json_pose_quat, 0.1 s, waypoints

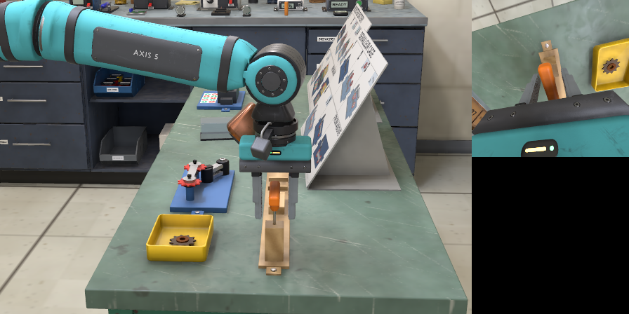R 775 -101 90, 0 0 -100, -100 1 0, 42. Camera 786 -1182 556, -6 94 -33, 100 6 -1
{"arm": {"position": [0.775, -0.101, 0.090], "rotation": [0.000, -0.704, 0.710, 0.000], "gripper": 0.042}}

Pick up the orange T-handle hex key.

{"arm": {"position": [0.775, -0.101, 0.091], "rotation": [-0.001, -0.699, 0.715, -0.002], "gripper": 0.002}}
